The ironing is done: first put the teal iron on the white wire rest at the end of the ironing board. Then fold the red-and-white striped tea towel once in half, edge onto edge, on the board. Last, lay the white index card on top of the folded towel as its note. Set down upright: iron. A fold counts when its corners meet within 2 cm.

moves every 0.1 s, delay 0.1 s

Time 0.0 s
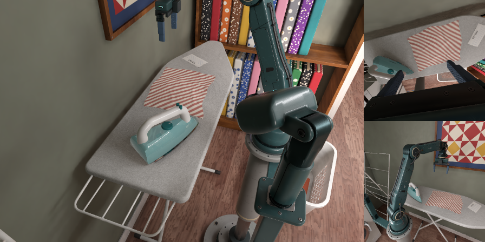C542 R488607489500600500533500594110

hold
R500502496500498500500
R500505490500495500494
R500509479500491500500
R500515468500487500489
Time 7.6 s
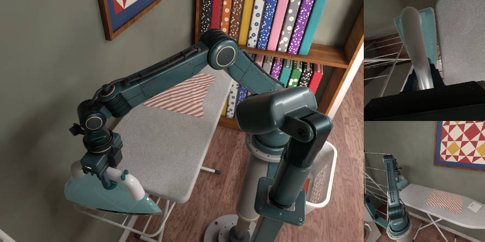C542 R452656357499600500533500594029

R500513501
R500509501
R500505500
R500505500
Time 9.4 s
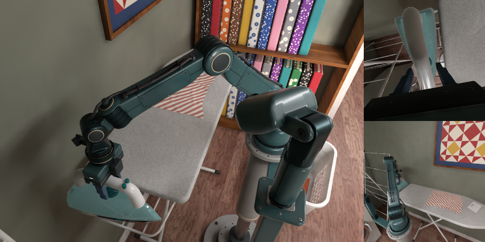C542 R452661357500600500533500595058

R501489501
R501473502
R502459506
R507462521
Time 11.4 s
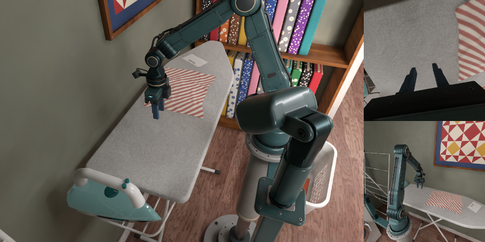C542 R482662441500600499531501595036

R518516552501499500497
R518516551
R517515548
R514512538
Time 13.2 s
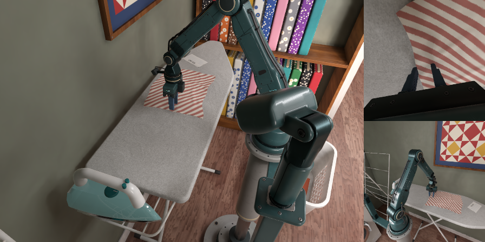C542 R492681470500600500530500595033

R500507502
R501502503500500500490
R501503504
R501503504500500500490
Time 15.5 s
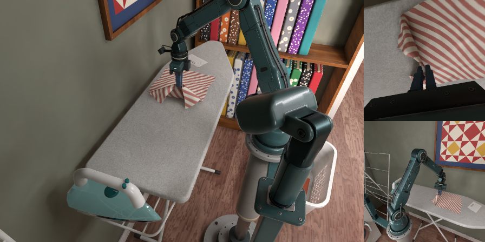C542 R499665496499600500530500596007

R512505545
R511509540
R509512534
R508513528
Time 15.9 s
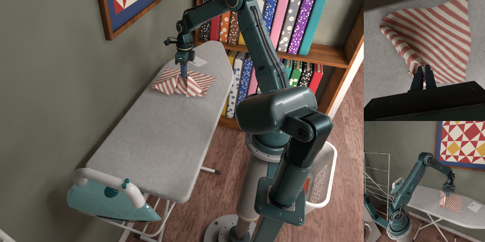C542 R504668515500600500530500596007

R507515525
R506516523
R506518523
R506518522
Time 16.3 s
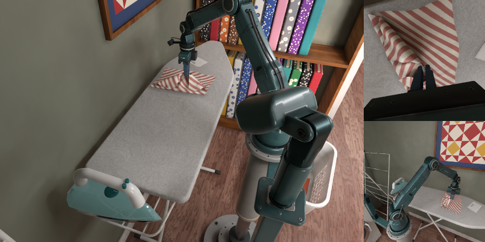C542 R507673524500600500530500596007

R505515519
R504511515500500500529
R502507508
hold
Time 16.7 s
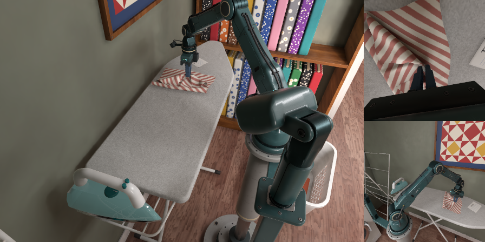C542 R509679531500600500530500596007

hold
hold
hold
R500499500
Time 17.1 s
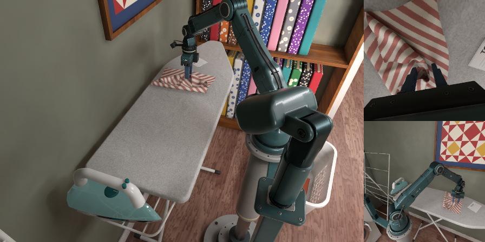C542 R509679531500600500530500596036

R500493500
R500485499500500500494
R501474495500502500500
R502465488500504500472
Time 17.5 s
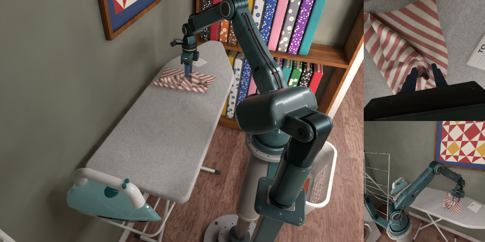C542 R509675531500600500530500595035

R504467476500507500500
R506475467500509500491
R506485471500509500500
R504491481500506500500
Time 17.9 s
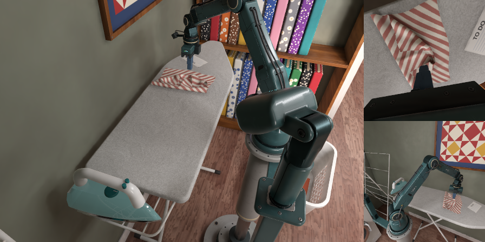C542 R511663521499600500540500592000

R502496491499503499500
R500498496
hold
hold
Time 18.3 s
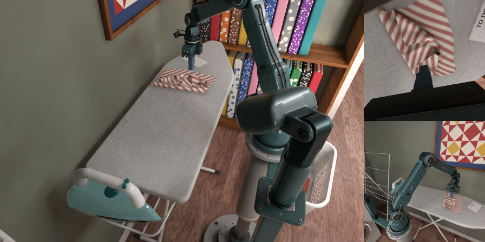C542 R511661517500600500544500590000

hold
R500503498500504500500
R501506495500509500500
R501510491500514500500
R501512490500516500500
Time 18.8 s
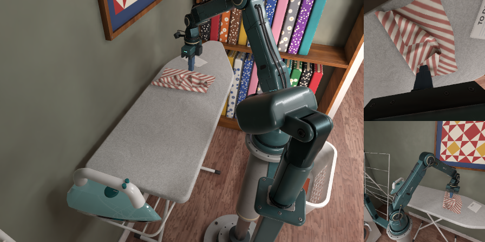C542 R512663516500600500551500586000

R500512489500518500500
R501512489500518500500
R501512489500518500500
R501512491500517500500
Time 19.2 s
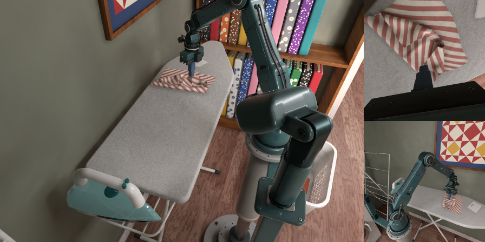C542 R512668511500600500571500570000

R501513492500517500500
R501514492500515500500
R501518495500510500500
R502522497
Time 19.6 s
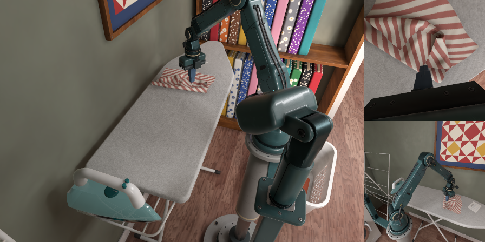C542 R512674508500600500585500553000

R502519499
R501512500
R500506500
R501502501
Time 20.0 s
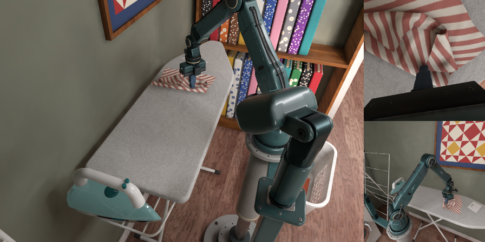C542 R513681508500600500586500551000

R505500505
R511500511
R518500516
R522500520
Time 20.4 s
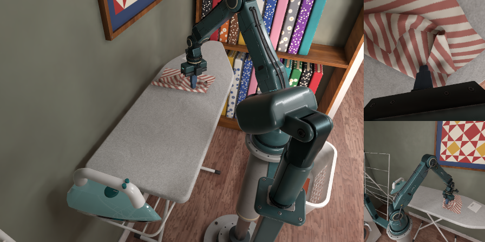C542 R516681511500600500586500551000

R523500521
R523500522
R523500521
R524500522
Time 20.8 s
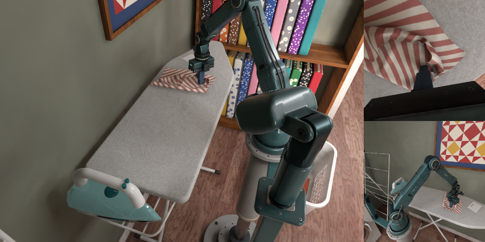C542 R525681519500600500586500551000

R524500522
R524499522
R523497521
R524495521
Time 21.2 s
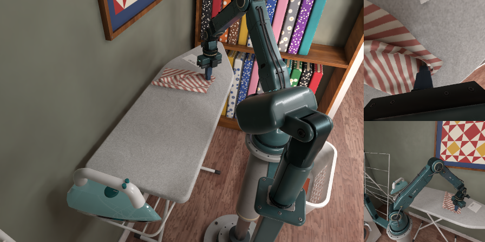C542 R535680528500600500586500551000

R523496521
R522495520
R516486515
R506477508501501500500
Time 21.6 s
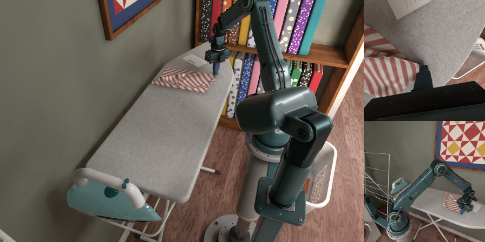C542 R544678537500600500586500551000

R483479496502503501500
R462489485503505501500
R450497480504507502500
R447500478504507502500
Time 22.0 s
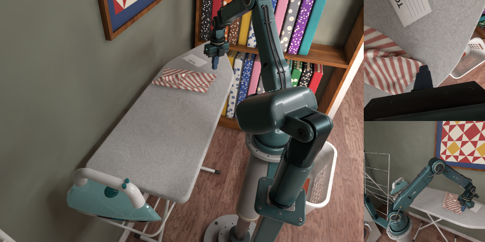C542 R535671534499600503588499547000

R449502478504507502500
R449503478504507502500
R449502479504507502500
R449502479504507502500
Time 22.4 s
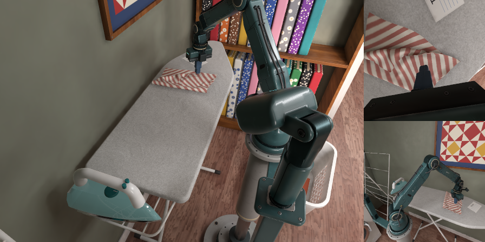C542 R514672525497600509593499537000

R449503479504507502500
R453505480503506502500
R467512488502504501500
R480518494501502501500
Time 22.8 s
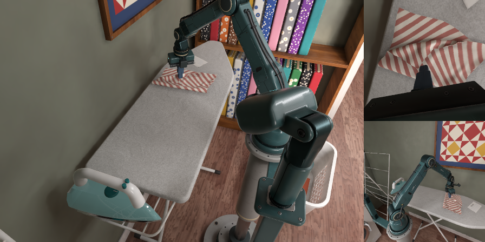C542 R494674517496599514596500529000

R492519499
R497513500
R500506501
R501502501
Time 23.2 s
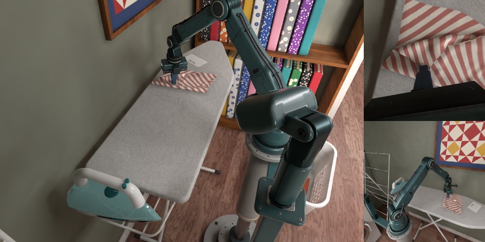C542 R491680516496599515596500528000

R498500508
R495500515
R493500523
R492500528
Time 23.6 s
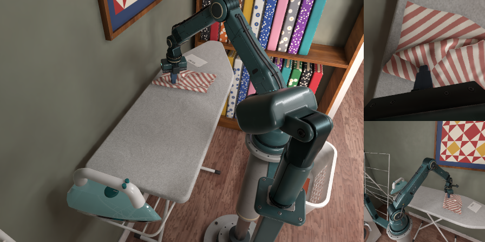C542 R489680522495599515596500528000

R491501531
R490500531
R490500531
R491500531
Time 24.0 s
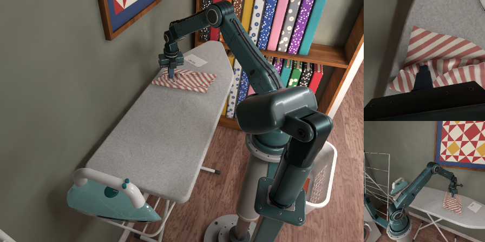C542 R486680533496599515596500528000

R491498532
R491496530
R491496531
R490496531
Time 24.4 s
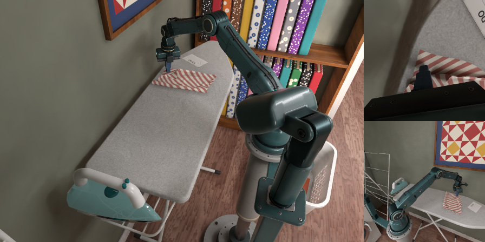C542 R481679547496599515596500528000

R491493528
R493489523
R499482512500503500500
R505477500499506500500
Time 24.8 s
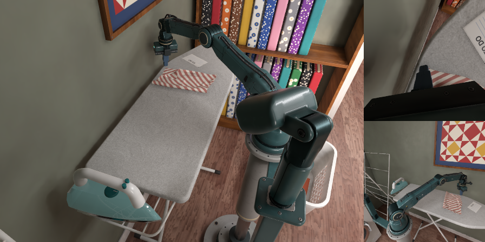C542 R479675556496599514596500527000

R511476491498511500500
R516484487496515500500
R518489484495518500500
R520490483494519500500
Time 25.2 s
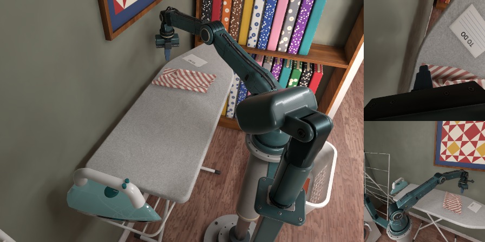C542 R484668553498599511599501511000

R520490482494519500500
R520491483494519500500
R517492485495517500500
R514493488496513500500
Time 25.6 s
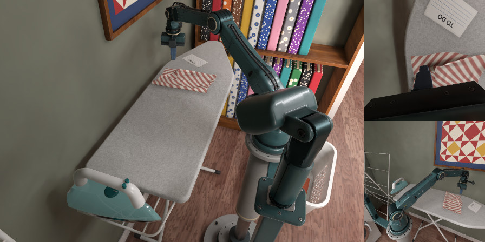C542 R492664545500600503599501483000

R507496493497507500500
R503498497
hold
hold
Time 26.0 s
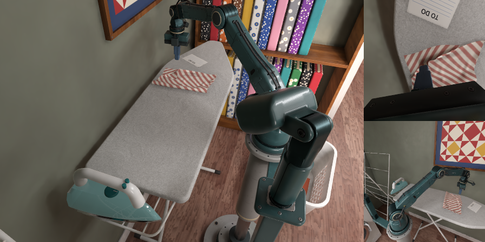C542 R495662543500600500597500474000

R501500500500501500500
hold
hold
hold
R500503495501495500500
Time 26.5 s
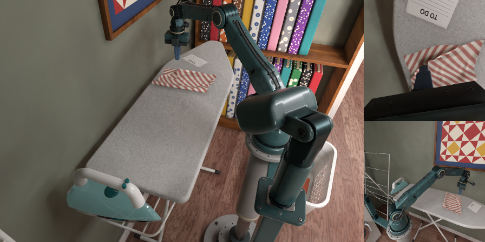C542 R495662543500600500596500473000

R500506490503490500500
R500508485504485500500
R499509483504482500500
R499510482504480500500
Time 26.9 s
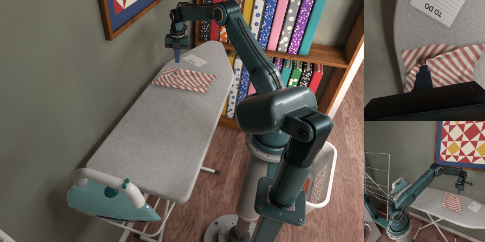C542 R495666537499600505600501496000

R500510482505480500500
R500511481505481500500
R499510482505481500500
R499510484504481500500
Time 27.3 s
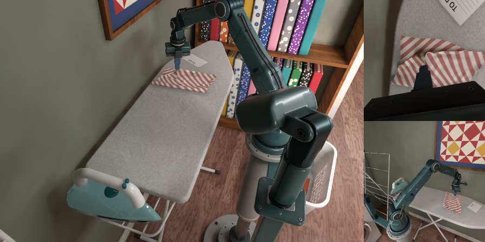C542 R495670530497599511598501520000

R499512486504482501500
R499517489503487501500
R499522493501493500500
R499520497
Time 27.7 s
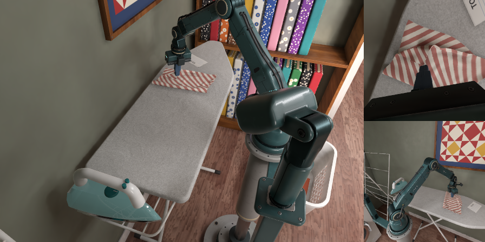C542 R494678525494599514592500539000

R500514499
R500507500
R499503501
R497500507
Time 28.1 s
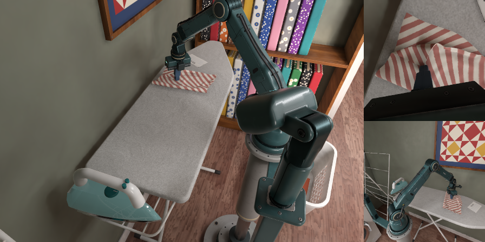C542 R494681525494599514592500539000

R494500512
R492500517
R490500520
R490500521
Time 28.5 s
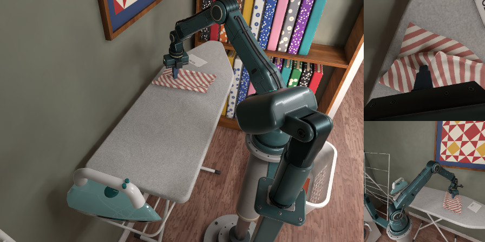C542 R491680532494599514592500539000

R489500521
R489500521
R489500521
R490500521
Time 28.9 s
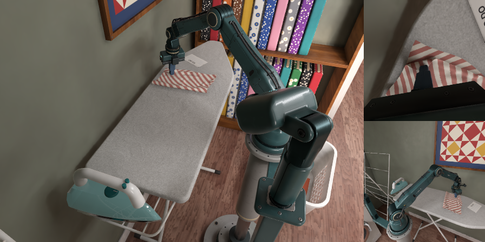C542 R487680540494599514592500539000

R489500521
R489500521
R489499521
R490499522
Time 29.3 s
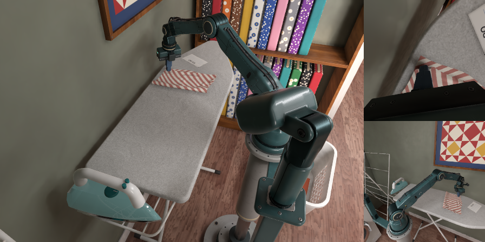C542 R481680550494599514592500539000

R490498522
R490495520
R492490517
R499481507500502500500
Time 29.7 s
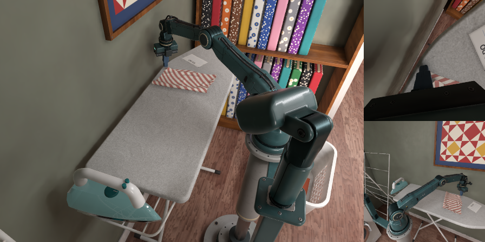C542 R478678557494599514592500539000

R507474498500505500500
R517474490498511500500
R525482485496516500500
R529486482495519500500
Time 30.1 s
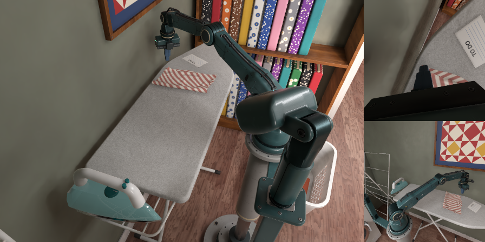C542 R484669554496599512597501525000

R530486480495519500500
R532486480495519499500
R531486481496519499500
R531486481495520499500
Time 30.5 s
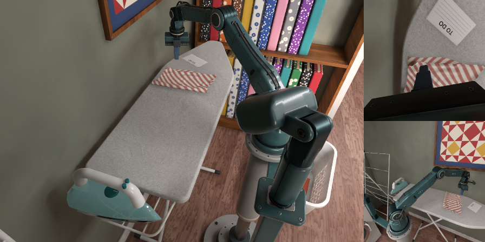C542 R497663546499600506600501498000

R530487482495519500500
R524490485496515500500
R517492489497511500500
R509496493498506499500
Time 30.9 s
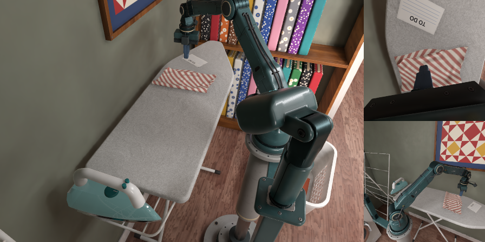C542 R507659540500600501597501476000

R505498497
hold
R500500500500500500500
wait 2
R495503501500496500500
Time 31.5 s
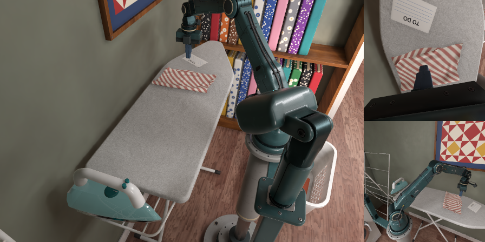C542 R508658539500600500596500473000

R490507501500491500500
R486510501500486500500
R483512502500483500500
R481513502500482500500
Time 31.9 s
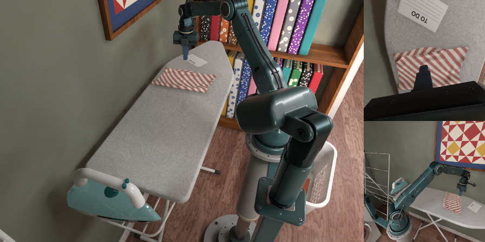C542 R503662540500600500600500491000

R481514502500482500500
R481513502500482500500
R481513503500482500500
R481513502500482501500
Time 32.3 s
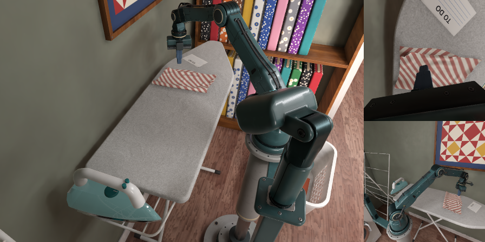C542 R494668541501600500598499520000

R481514502500482501500
R484513502500483500500
R486514502500484500500
R490518501500490500500
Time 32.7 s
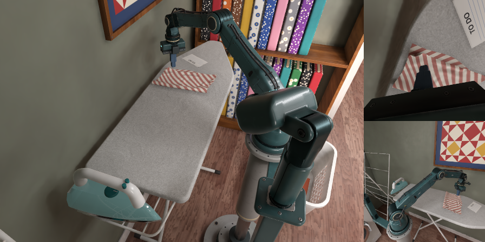C542 R488673541500600500591500541000

R494522501500496500500
R497519500
R499513500
R500506500
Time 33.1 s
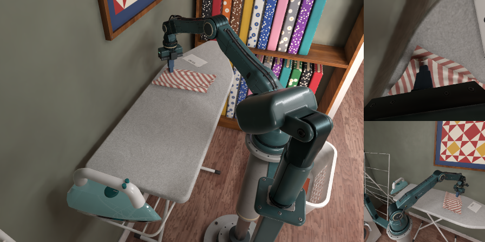C542 R486680541500600500590500544000

R500503501
R498500504
R496500508
R494500511
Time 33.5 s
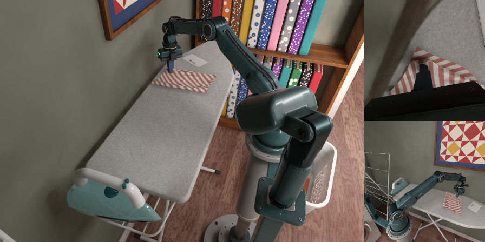C542 R485681544500600500590500544000

R493500513
R493500513
R494500513
R494500512
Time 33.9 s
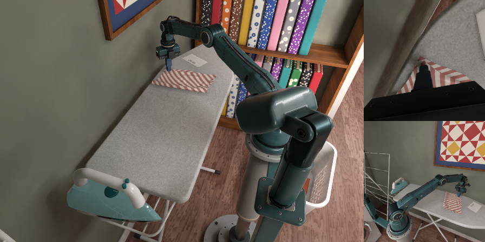C542 R483681548500600500590500544000

R495500510
R497501506
hold
hold
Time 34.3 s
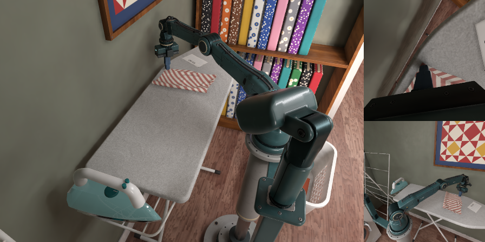C542 R482681551500600500590500544000

R500502500
hold
R500500500
R500493500
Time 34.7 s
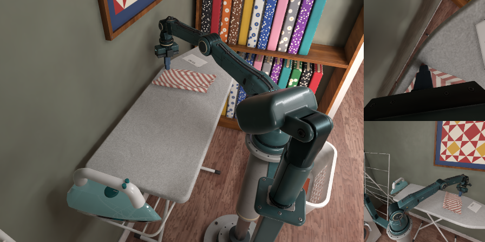C542 R482681551500600500590500544000

R500485500500501500500
R503478498500504500500
R506476496500508500500
R509480495500513500500
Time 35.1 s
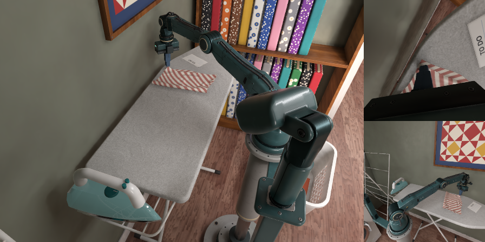C542 R483672550500600500593500536000

R510486494500517500500
R512489493500519500500
R512489492500519500500
R513490492500520500500
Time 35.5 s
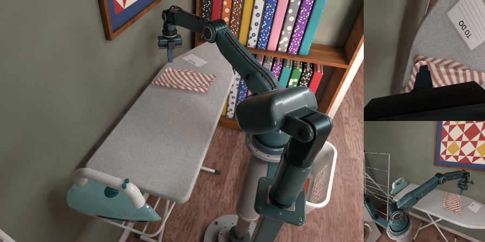C542 R487668547500600500599500514000

R513491492500520500500
R513490492500520500500
R512490492500519500500
R511492493500516500500
